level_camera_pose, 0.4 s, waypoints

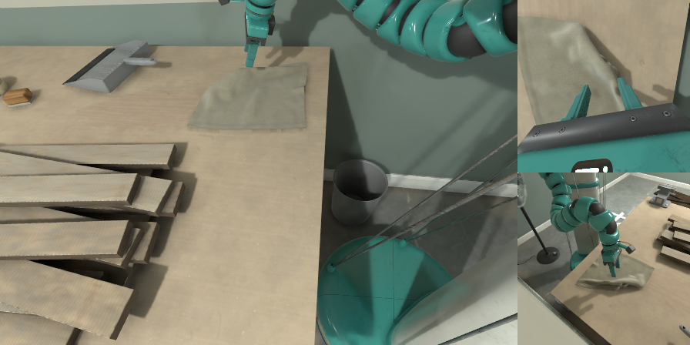R -64 395 722, -29 94 16, -5 -18 98, 50. Camera 1318, -7 79 61, 100 9 0
R484599430471594516495482598050

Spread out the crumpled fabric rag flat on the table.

R473607434477597488452499588065
